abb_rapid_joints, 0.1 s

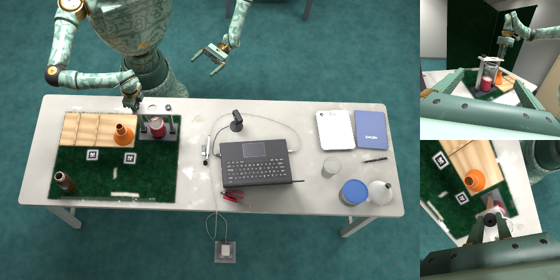R joints 84 38 -83 103 117 -113 -128, 471 -163 256, 0 -1 -100, -76 65 -1, 26. L joints 73 71 -115 107 -130 -54 35, 409 196 255, 37 -93 2, -93 -37 1, 110. Torso joints 341. Base. Camera 1413 -251 1801, -38 18 -91, 44 90 0
T_ROB_R: MoveAbsJ [84.2,37.6,-82.7,103.2,116.9,-112.9,-127.6], vmax, fine, tool0;
T_ROB_R: g_MoveTo 26.4;
T_ROB_L: MoveAbsJ [73.3,70.7,-115.3,107.1,-130.4,-53.9,34.9], vmax, fine, tool0;
T_ROB_L: g_MoveTo 110.0;
Set_torso [341.2];
Set_base [0.0,0.0,0.0];

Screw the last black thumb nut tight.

T_ROB_R: MoveAbsJ [85.9,37.7,-84.7,103.2,117.4,-111.3,-115.7], vmax, fine, tool0;
T_ROB_R: g_MoveTo 0.2;
Set_base [0.0,0.1,0.0];
